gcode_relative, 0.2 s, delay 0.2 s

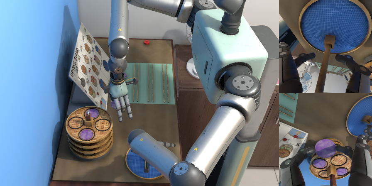R 456 -81 188, 3 1 -100, -34 94 0, 50, tips 0 -35 133, 23 89 140, 0 33 134, -23 82 143. L 338 104 77, -27 -45 -85, 95 -27 -16, 50, tips 0 34 131, 23 -99 132, 0 -33 132, -23 -102 129. Camera 559 983 1332, -13 -69 -71, -99 16 2

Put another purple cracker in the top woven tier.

T1 G91 G1 X22.6 Y26.1 Z-9.8 A0.1 B0.0 C-0.4 S35.5
T2 G91 G1 X0.2 Y0.5 Z-0.1 A0.0 B0.0 C0.0 S49.9
